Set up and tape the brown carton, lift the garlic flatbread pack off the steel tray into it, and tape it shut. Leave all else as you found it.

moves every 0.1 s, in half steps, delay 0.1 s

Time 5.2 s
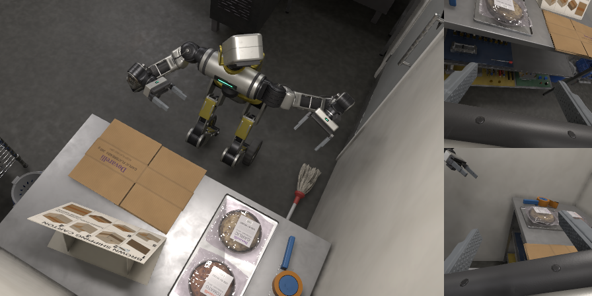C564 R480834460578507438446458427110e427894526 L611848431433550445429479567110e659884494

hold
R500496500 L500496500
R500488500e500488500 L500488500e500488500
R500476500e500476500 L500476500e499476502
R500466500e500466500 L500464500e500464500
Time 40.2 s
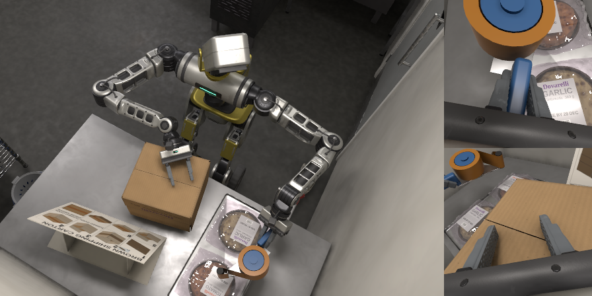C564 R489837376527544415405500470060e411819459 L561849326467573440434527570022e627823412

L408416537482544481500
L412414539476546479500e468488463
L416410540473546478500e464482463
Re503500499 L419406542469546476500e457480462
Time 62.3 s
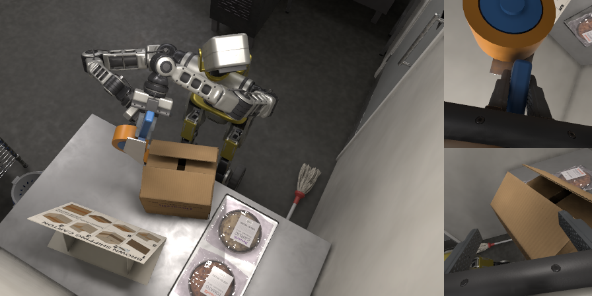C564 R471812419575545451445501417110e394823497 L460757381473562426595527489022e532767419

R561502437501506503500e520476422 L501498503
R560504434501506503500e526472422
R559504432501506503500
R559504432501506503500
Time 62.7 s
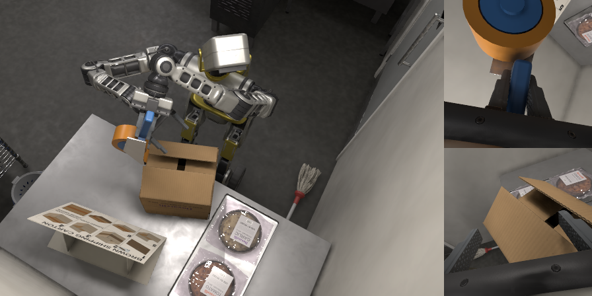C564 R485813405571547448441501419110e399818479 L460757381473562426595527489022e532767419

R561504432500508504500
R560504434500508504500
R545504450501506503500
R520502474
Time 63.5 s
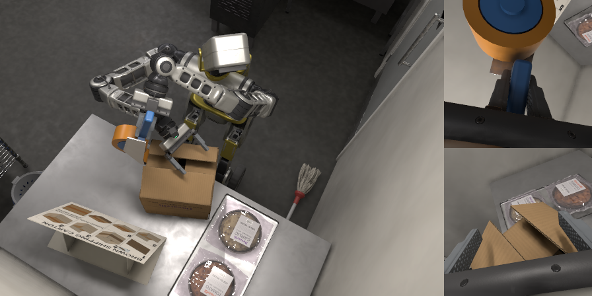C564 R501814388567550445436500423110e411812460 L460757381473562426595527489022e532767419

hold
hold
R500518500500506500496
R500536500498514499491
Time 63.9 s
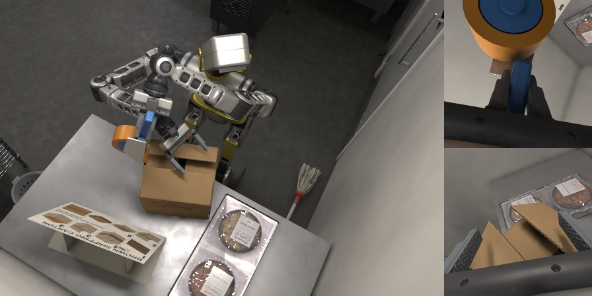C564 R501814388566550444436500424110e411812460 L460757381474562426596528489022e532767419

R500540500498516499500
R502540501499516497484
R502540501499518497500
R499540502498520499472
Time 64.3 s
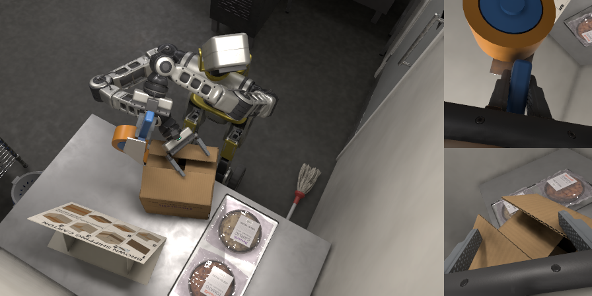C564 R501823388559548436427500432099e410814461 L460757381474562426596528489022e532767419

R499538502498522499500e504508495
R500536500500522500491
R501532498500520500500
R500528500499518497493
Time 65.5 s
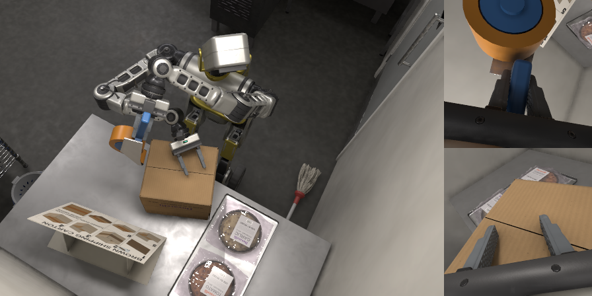C564 R500836387539544419410500456060e412822457 L457761382472562427595527486022e532768418

R485506489502506501500 L480522507500506500500
R478504484502508501500 L477524508500506500500
R475504481502510501500e498494504 L476526505499506502500
R475504481502510501500 L474528506499506502500
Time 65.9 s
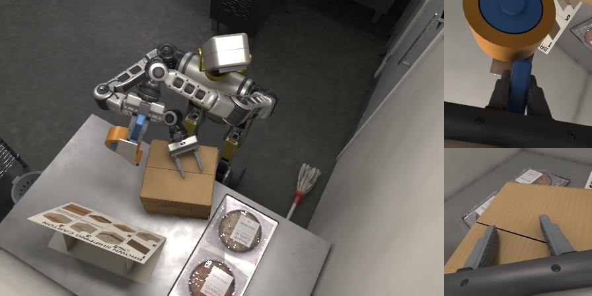C564 R497836385535544418408500461060e412823458 L452766383468562428594528482022e530770416

R475504481502510501500 L473528508500506500500
R475504481502510501500 L472528510502508501500
R474504480502512501500 L473530508502508501500e486520487
R474504478501512503500 L474530506499506502500
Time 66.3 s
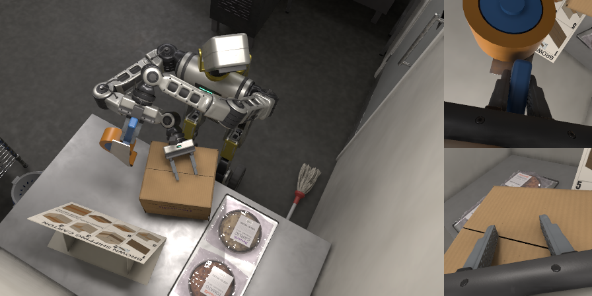C564 R492836381529544415405501468060e411822458 L446773385465562430593528477022e528773414

R479504483501508503500 L473530508499506502500
R485506489502506501500 L473530508500506500500
R489506491 L473528508500508500500
R492510492 L474526506
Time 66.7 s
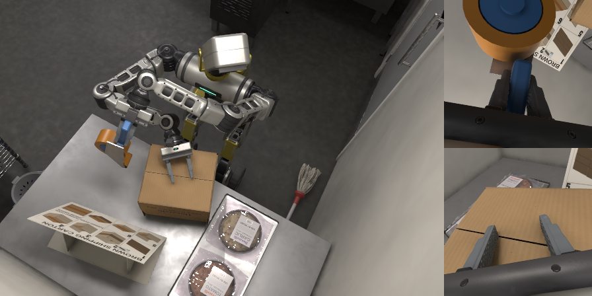C564 R488836378525544414404500473060e411822458 L440780387462562431592527473022e525777413

R494512493 L485516505501504503500
R497514497
hold
R500510500504502502500
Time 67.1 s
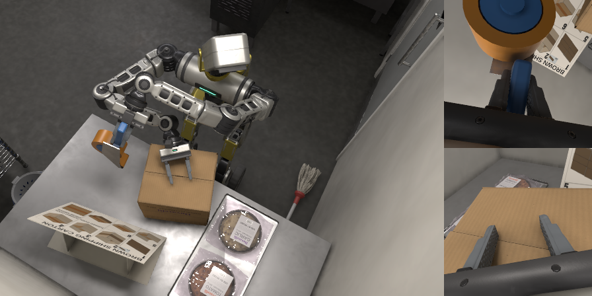C564 R488837377524544413404500473060e411823459 L437783387459562433591528470022e524779412

L500498500
hold
B499500500
R498510495 L498498495 B497500500
R494510489 L494498489 B494500500
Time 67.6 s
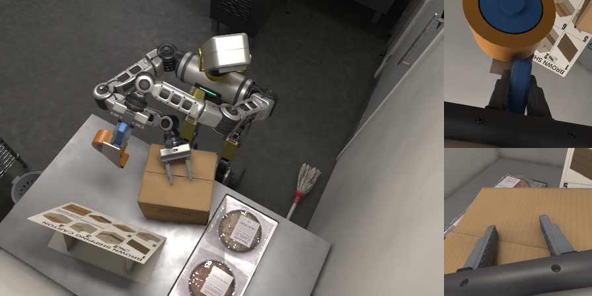C564 R487837378523544413403500474060e411823458 L437783387459562433591528470022e524779412

R492510484 L492498484 B491500500
R491510481 L491498481 B489500500
R489510480 L491498481 B489500500
R490510483 L492498484 B490500500
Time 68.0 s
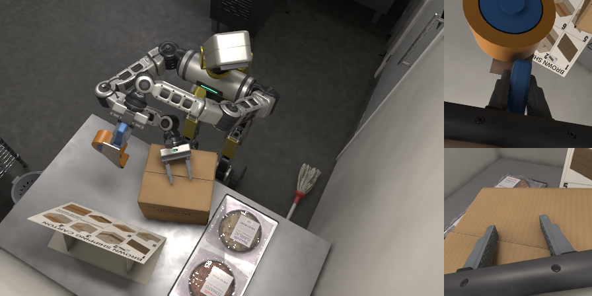C564 R487837378523544413403500474060e413823461 L437783387459562433591528470022e524780416

R495510487 L494498489 B493500500
R497510492 L496498494 B496500500
hold
hold
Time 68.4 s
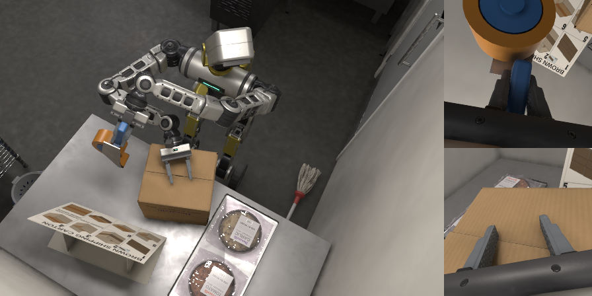C564 R488837378523544413403500474060e415823464 L437783388459562433591528470022e524781420

R504498502500496500507 L508500497499496502500
R505496504500490500514 L516500492499492502500
R508496506500488500500 L519500491502490501500
R508496508502488501507 L518498494502492501500
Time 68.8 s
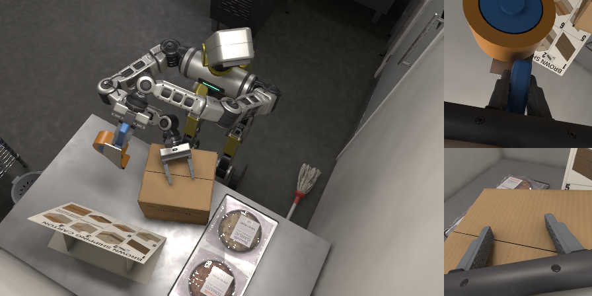C564 R488836378526543414404500471074e414823465 L439784386461561431592528473022e525781419

R508498508501488503500 L518498494500492500500
R508500508501488503508 L520500493499490502500
R507504509502486501500 L520500493499490502500
R505504509502488501505 L518500493500492500500
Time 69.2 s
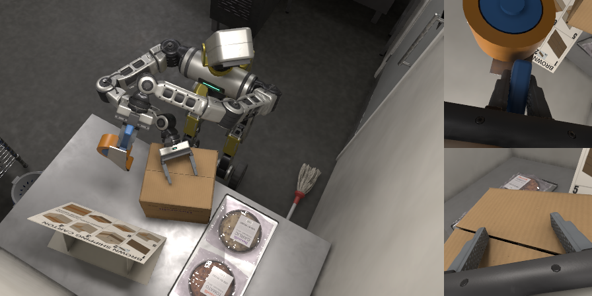C564 R490835380533543416407500463089e413823466 L443784385466562429594528480022e527780418

R504504506502490501500 L516500492502492501500
R505506504502490501500 L518500493501490503500
R503510503 L518500493499490502500
R502514501 L516500494499492502500
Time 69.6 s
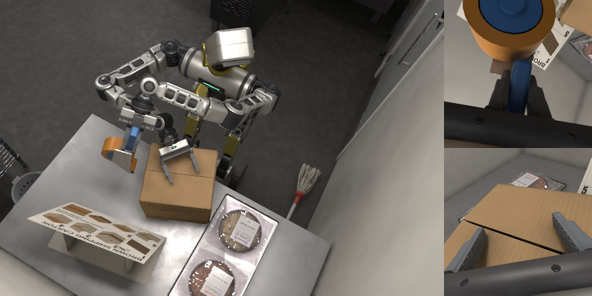C564 R491835381540543419410500456094e412822468 L447785383471562427595528486022e528780417

R500512500 L510500496
L504498500500498500500
hold
hold
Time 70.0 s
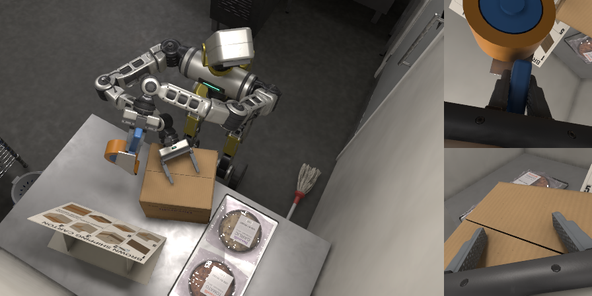C564 R491836381541543419411500455094e411823468 L449785382474562426596528490022e529780416

R498512499 L485532505499500493500
R498518499 L470566509499498482500
R498522499 L460580512499498478500
R498524499 L465572511498498480500
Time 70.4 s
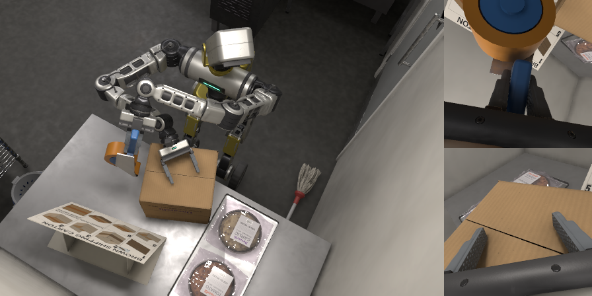C564 R491837381541543419411500455094e411824469 L446792383479563425597521491022e525782418

R501528498 L477558508497500481500
R499532497 L488544503499500482500
R496534498e500500500 L498532499499500487500
R496534498 L505522498499500491500
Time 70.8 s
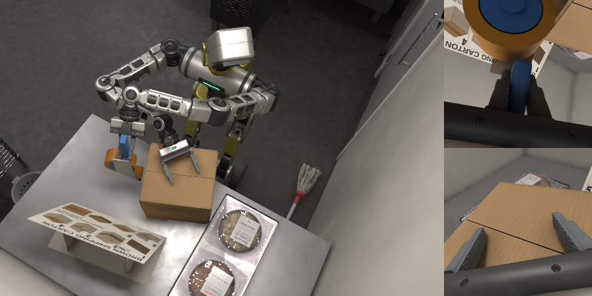C564 R491837381541540418411500455094e411825469 L440805385490564424600505491022e516788424

L513510495
L519502495
L522500494
L522498494
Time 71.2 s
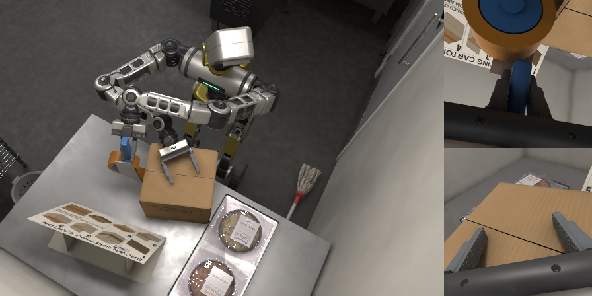C564 R491837381542540418411500455094e411825469 L442809385491564424600503491022e517789421

L518492494
L513484495
L512476497501498492500
L512470497500498494500
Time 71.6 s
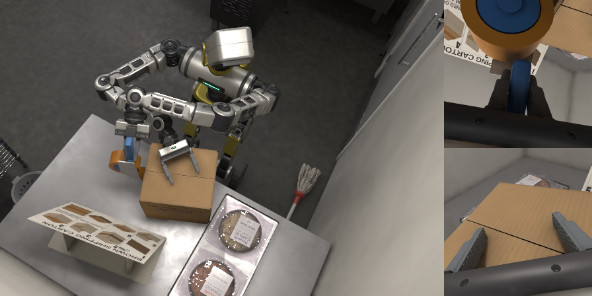C564 R491837381542540418411500455094e411825469 L444807385490564424599505491023e520788418

L512468497
L510468496498500495500
L510468496
L511468494500498496500
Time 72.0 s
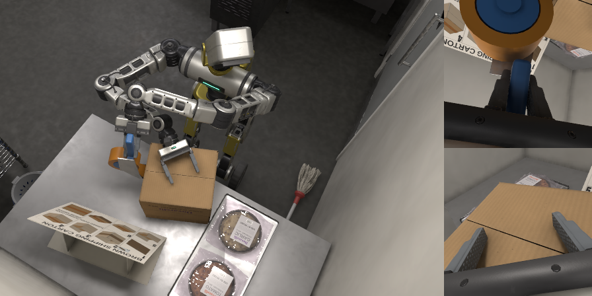C564 R491837381542540418411500455094e411825469 L445801385489564424599506490023e521785420

L509474495
L506478496
L503482497498500495500
L505482498499500497500
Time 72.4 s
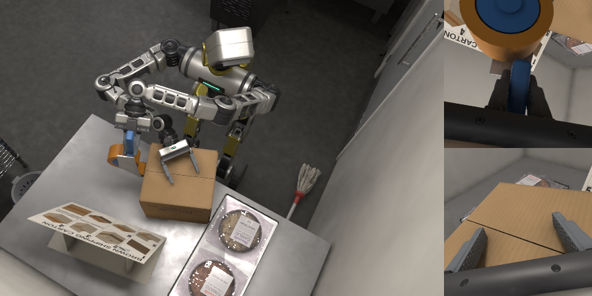C564 R491837381542540418411500455094e411825469 L446795385488564424599507491023e521783422

L517482496500500504500
L530484495502500510500
L547492492503500514490e554496449
L558498490502500516490
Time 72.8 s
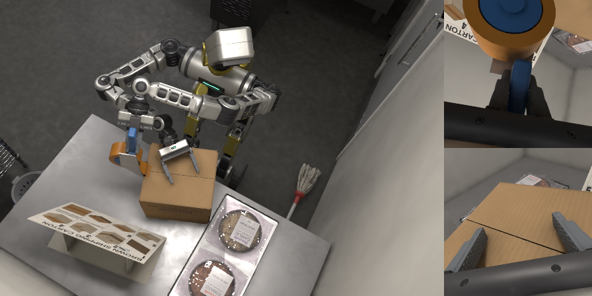C564 R491837382542540418411500455094e411825469 L449791385485564424599512491022e525780419

L563506490502498516490
R497532497 L558510490503498514500
R497520497 L554512490503500514500
R497504497 L550514490504500510500
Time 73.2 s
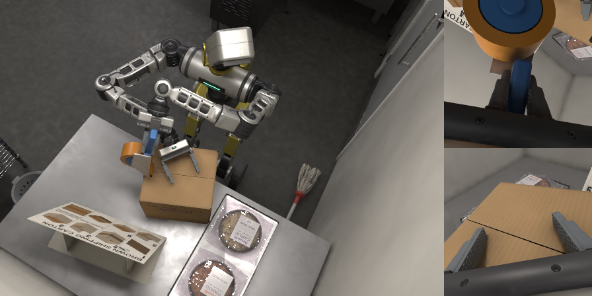C564 R491837382542540418411500455094e411825469 L462790384477561424596526491022e541781407

R500490496 L532514492503500503500e540496487
R503478503504500502460 L512512497e517488501
R517476531501498503460 Le503492503
R536486559502498501460 L498512499502500496500
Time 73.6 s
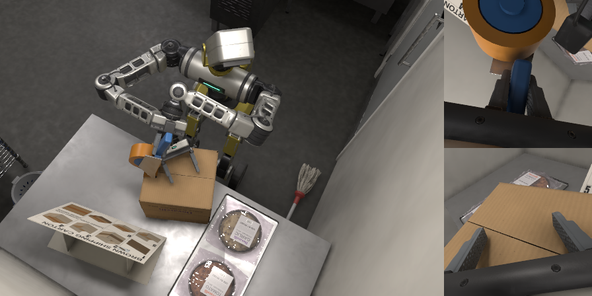C564 R491835382541543420411500455085e411821468 L470791383472560425594533491022e550781403

R546496571500498500478
R544506566e505504493
R527516539e505502493
R510522513e500508500
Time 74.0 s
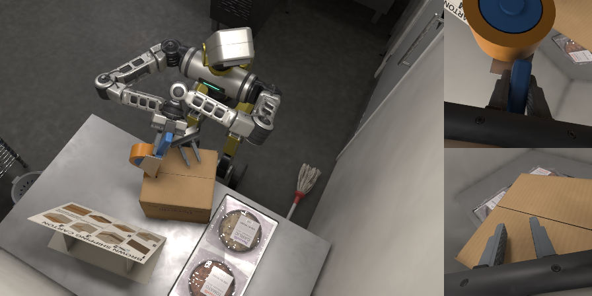C564 R500833396541544420411500454033e412821468 L470791383472560425594534492022e551780403

R502522501e503514499
R499514497
hold
hold
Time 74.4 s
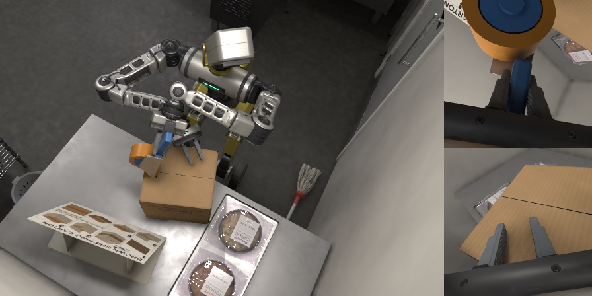C564 R501837398542543420411500454033e412823468 L470791383472560425594533492022e551780403

hold
R496504498 L494512500502502494500 B500500501
R494504500 L490512502 B500500505
R491504501502502501500 L488512503 B500500510
R489504500 L488512503502504496500 B500500515
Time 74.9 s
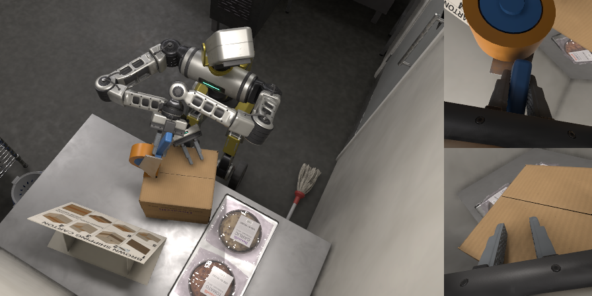C564 R501837398542543420412500453033e412823468 L470791383472560425594533492022e551780404

R489504500502504501500 L486512503 B500500517
R487504501 L483512504500504494500 B500500517
R481504503500504500500 L479510509500506494500 B500500515
R481504503500506500500 L477512508502506494500 B500500512
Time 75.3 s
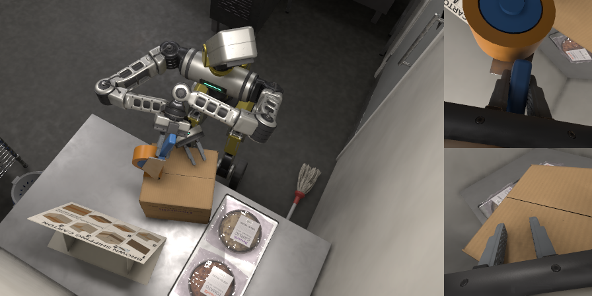C564 R504837397544544422413500451033e412823463 L473791381474560424594534494022e553780406

R482504501502506501500 L480512507502504494500 B500500507
R484504502502504501500 L480512507502504494500
R484504502502504501500 L479512509502506496500
R487504501 L482512507
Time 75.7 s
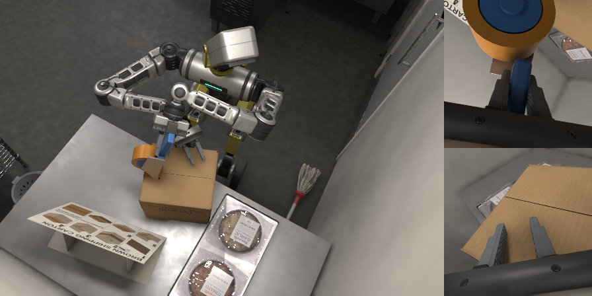C564 R503837397543543421412500452033e411824463 L471791382474560424594532493022e553780407

L488512502
hold
R498504499
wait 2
R498506499500500500500 L527504498501502513500
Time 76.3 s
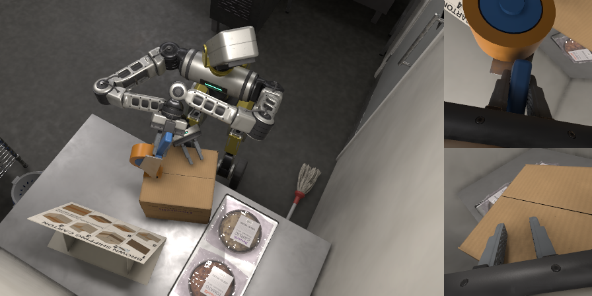C564 R501837398542544421412500453033e410824464 L470791382473560425594532492022e552780408

R499512497 L555510499503502525500
R503516499 L569512496504502526500
R500522500 L567512496503502523500
R498528499 L568514494501502522500
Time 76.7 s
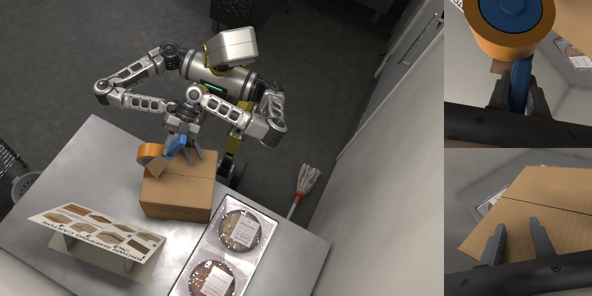C564 R501837398543542420412500453033e410825464 L480792382463556426588546491022e565783402

R499532497 L574516490502500520500
L580516486503500519500
L584516486504500517500
R498532499 L591518486504500517500
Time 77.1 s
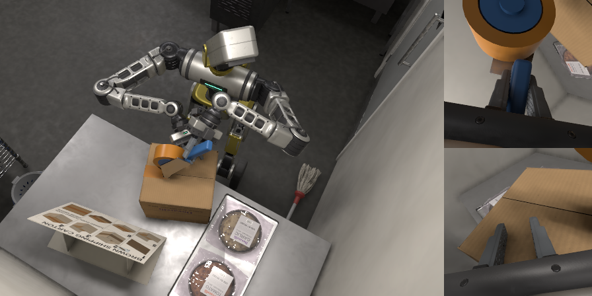C564 R501837398543540419412500453033e410826465 L496795381453550427579561491022e586792399

L592518487502500516500
L592518487503498514500
L591518484502498512500
L591516484500500511500
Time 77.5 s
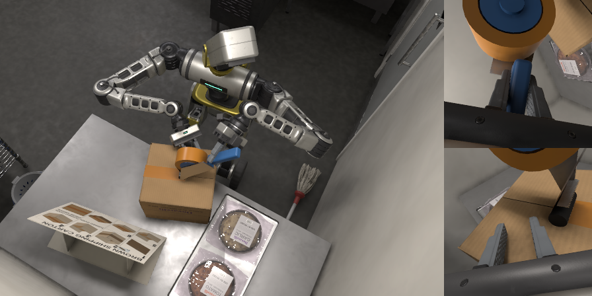C564 R501837398543539419412500453033e410827465 L517799379446544428569572492022e611804404

L591516486501500509500
L582514487501498507500
L570510488501498503500
L563508490501500503500
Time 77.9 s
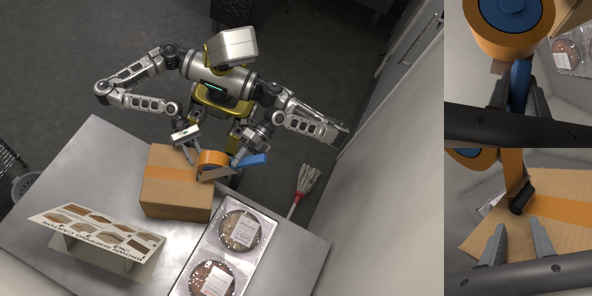C564 R502837398543539419412500453033e410827465 L536802377442539429562578492022e631814421

L559510488501500503500
L552510489499498502500
L543512490499498502500
L529518493501500503500
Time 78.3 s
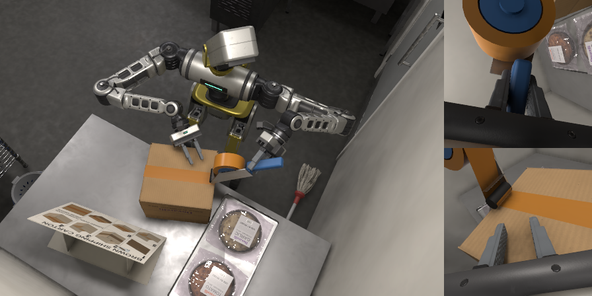C564 R501837398543539419412500453033e410827465 L549803376440537429558581493022e641818436

L513518495500500506500
L499516497
L487512501502500505500
L476508501
